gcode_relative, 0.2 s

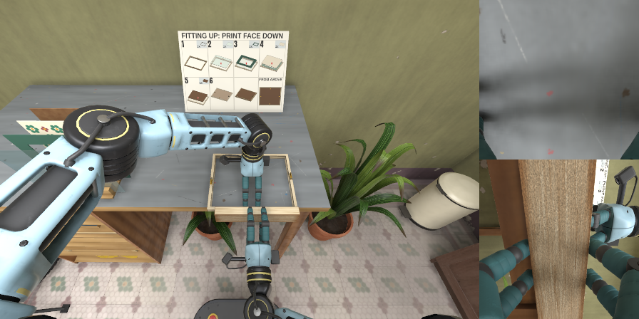R 364 -48 867, 100 -1 0, 0 0 100, 47, tips 18 -32 131, 19 32 131, -19 32 131, -19 -31 130. L 486 -35 863, -1 0 -100, 100 0 -1, 112, tips 18 92 115, 19 -85 119, -19 -86 119, -19 92 115. Base. Head 0 51. Camera 126 0 1431, 62 0 -78, 0 -100 0

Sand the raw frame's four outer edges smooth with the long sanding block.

T1 G91 G1 X0.0 Y-22.4 Z-0.2 A0.0 B0.0 C0.0 S32.4
T2 G91 G1 X0.1 Y-0.4 Z-0.1
T2 M100 (ring) 0.0 0.0 1.2
